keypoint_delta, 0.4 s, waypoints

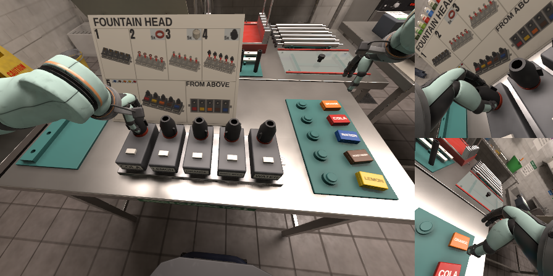R 415 289 418, 0 100 0, 35 0 94, 59, tips 13 3 105, 18 75 105, 4 75 105. L -192 310 282, 0 100 0, 10 0 -100, 31, tips 14 -17 105, 18 -59 105, 3 -61 105. Base. Head 5 37. Camera 404, -2 81 59, 100 3 0

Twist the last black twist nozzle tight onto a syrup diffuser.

R499500500499499496502499505t500500500i500500500m500500500 L499503498476500519524500479t499485497i500508498m501506499 B500500500
